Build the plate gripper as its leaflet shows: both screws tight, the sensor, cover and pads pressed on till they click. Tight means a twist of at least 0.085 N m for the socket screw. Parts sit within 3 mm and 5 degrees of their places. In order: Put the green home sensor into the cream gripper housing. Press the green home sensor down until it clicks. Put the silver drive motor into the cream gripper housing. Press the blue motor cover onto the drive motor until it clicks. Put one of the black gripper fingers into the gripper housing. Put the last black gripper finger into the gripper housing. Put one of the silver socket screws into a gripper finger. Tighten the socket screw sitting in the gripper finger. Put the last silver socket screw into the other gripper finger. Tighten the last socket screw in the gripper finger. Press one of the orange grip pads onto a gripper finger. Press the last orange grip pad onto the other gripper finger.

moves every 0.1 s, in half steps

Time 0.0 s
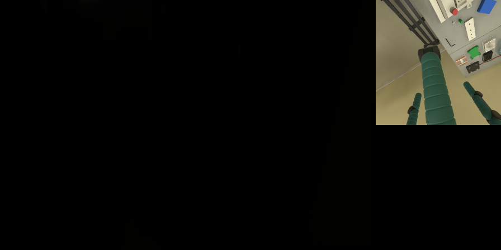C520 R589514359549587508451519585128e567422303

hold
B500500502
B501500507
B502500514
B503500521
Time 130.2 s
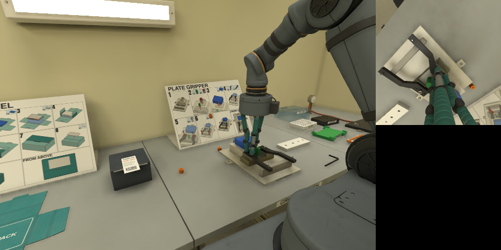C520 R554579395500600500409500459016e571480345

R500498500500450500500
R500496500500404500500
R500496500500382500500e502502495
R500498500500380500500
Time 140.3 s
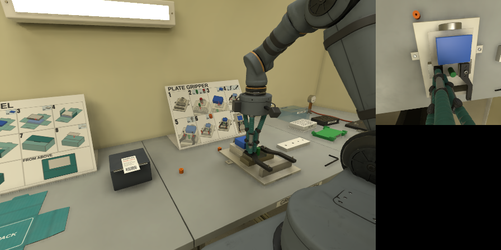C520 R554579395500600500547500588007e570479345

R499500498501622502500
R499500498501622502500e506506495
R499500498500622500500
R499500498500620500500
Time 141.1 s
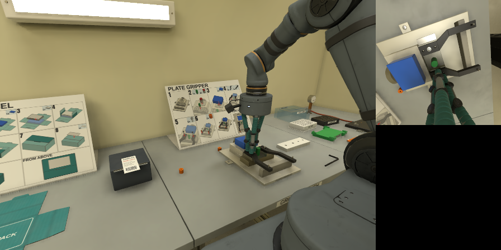C520 R554579395500600500568500426007e571479345

R499500498502620499500
R499500498500622500500e502508499
R500500500500622500500
R499500498500622500500
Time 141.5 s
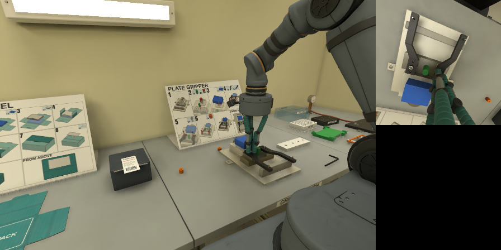C520 R554579395500600500485500401007e571480345

R500500500500616500500
R500500500500490500500
hold
hold
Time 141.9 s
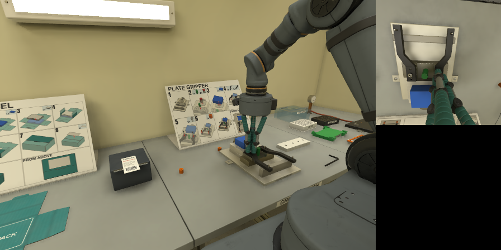C520 R554579395500600501468501405007e571480345

hold
hold
R500500500500500500510
R500500500500500500508
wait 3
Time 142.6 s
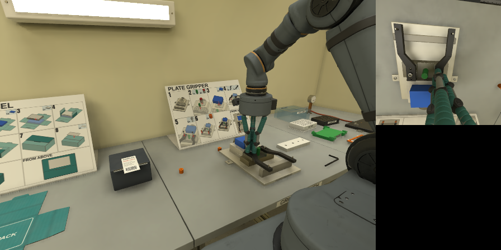C520 R554579395500600501468501405012e571480345

hold
hold
hold
R498482501503498501500
R497462504505494502531
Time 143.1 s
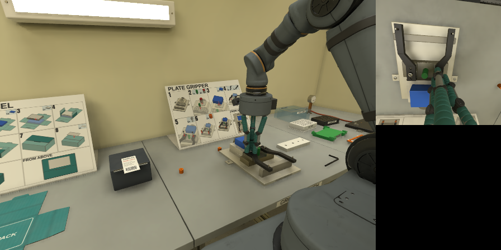C520 R554579395500600501468501405015e571479344

R490442516519486507500
R479436530533480509500
R463444549543474511500
R449460569547470511500
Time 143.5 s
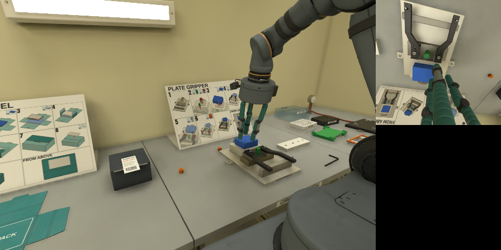C520 R549566401493597522481521404038e574475333

R441482580542466509500
R441502581532464502500
R443520576512466492500
R447538570492466484500
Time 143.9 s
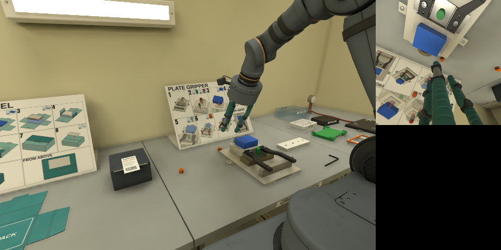C520 R537565418484591539505541409046e570477339

R455558555474466477500e438554621
R472570538463468473500
R487568519461472474500
R493560508464476480500
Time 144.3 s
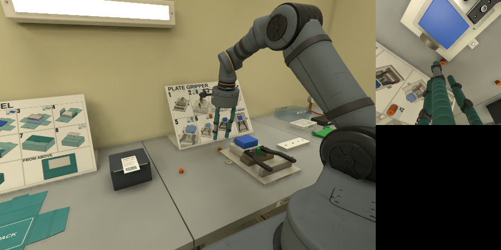C520 R530578426494599512533514406046e556489365

R496544500476482487500
R499528498488490494500
R503512496496496497500
R502506499
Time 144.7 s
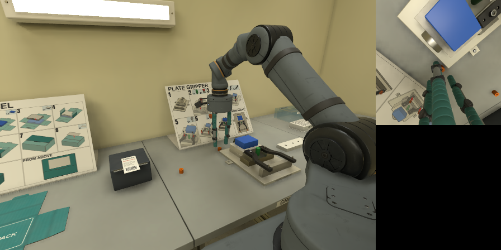C520 R530585426500600499542500409046e551495374

hold
hold
hold
R499504498
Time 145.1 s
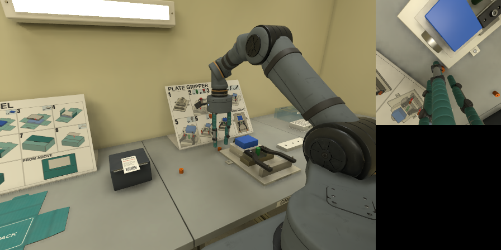C520 R530585426500600500542500409046e551495374

R497508495502500499491
R500508496
R501508497501500502484
R502516499
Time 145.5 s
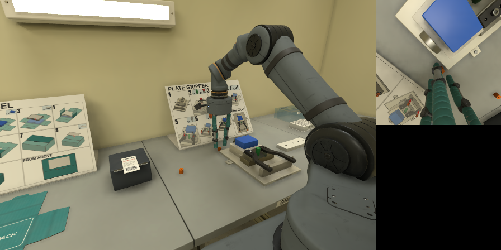C520 R529587426500600501542501409033e551495373

R500522500500500500495
R498520501
R498514501
hold
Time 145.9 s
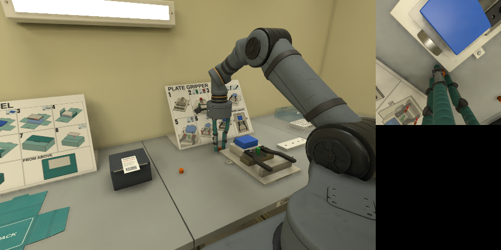C520 R529591426500600501542500409028e551497374

hold
R500500500500500500488
hold
hold
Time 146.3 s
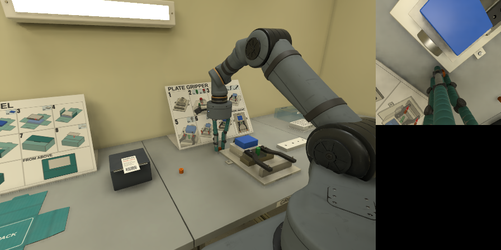C520 R529591426500600500542500409020e551497374

hold
hold
R498498505
R495498509
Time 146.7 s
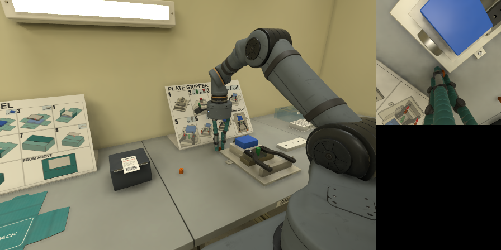C520 R529591426500600501542501409018e550497375

R495500509
R497502508500500500508
hold
hold
